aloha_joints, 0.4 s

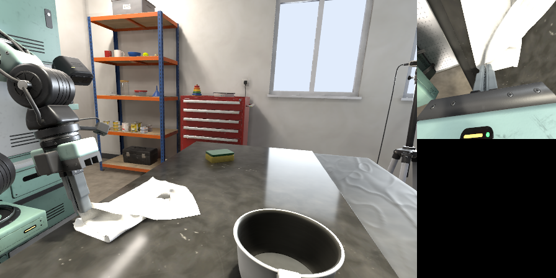R joints -36 -17 -28 142 -15 39 110, 509 -112 37, 25 1 -97, 97 -3 25, 2. Torso joints 391. Camera 840 -418 253, -26 94 -21, 96 27 2
[-0.620, -0.293, -0.488, 2.478, -0.259, 0.689, 1.917, 0.02, 0.391]

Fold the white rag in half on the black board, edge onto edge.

[-0.583, -0.276, -0.489, 2.496, -0.250, 0.659, 1.981, 0.18, 0.391]
